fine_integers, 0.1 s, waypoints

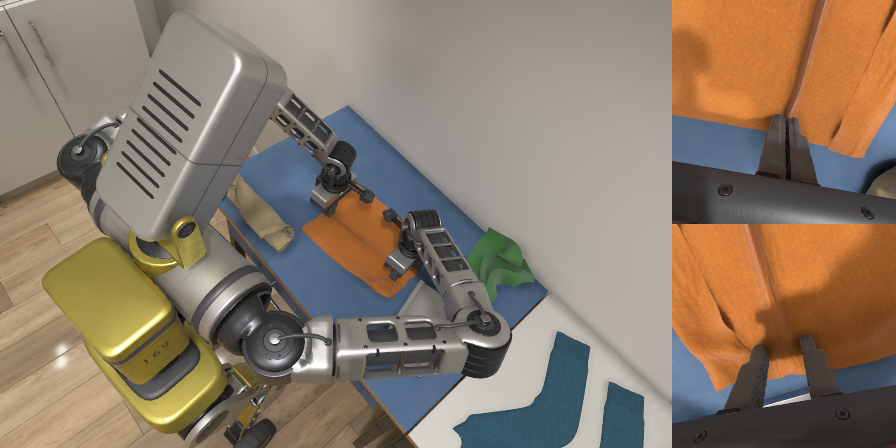R 443 -229 814, 0 0 -100, 100 0 0, 31. L 445 1 813, 1 0 -100, -100 0 -1, 1. Base. Camera -84 -361 1789, 45 28 -85, 67 -73 11
44272,-22907,81441,22199,22186,-26,3123,44546,64,81330,-22172,22169,-45,124,0,0,0

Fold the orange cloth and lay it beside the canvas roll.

44272,-22908,81041,22181,22196,46,3123,44497,124,81107,-22187,22296,-38,33,-24,0,0
